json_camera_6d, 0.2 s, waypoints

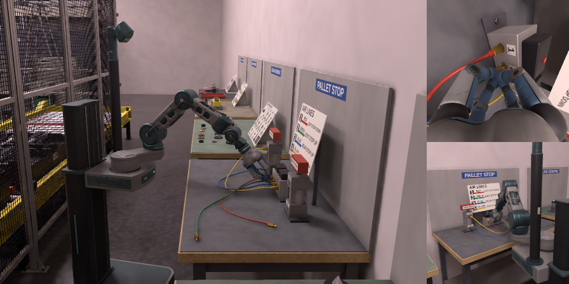R 257 169 1818, 62 79 3, 36 -24 -90, 6, tips 0 -15 157, 7 0 157, 0 10 158, -9 0 158. Base. Camera 670, 1 -97 -24
{"arm": {"position": [0.257, 0.169, 1.818], "rotation": [0.702, -0.568, 0.429, 0.356, -0.242, -0.903], "gripper": 0.006, "thumb": [0.000, -0.015, 0.157], "index": [0.007, 0.000, 0.157], "middle": [0.000, 0.010, 0.158], "ring": [-0.009, 0.000, 0.158]}, "base": [0.000, 0.000, 0.000]}

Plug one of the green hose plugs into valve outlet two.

{"arm": {"position": [0.249, 0.169, 1.818], "rotation": [0.696, -0.577, 0.428, 0.349, -0.248, -0.904], "gripper": 0.000, "thumb": [0.000, 0.008, 0.143], "index": [-0.025, 0.000, 0.132], "middle": [0.000, -0.026, 0.130], "ring": [0.026, 0.000, 0.131]}, "base": [0.000, 0.000, 0.000]}
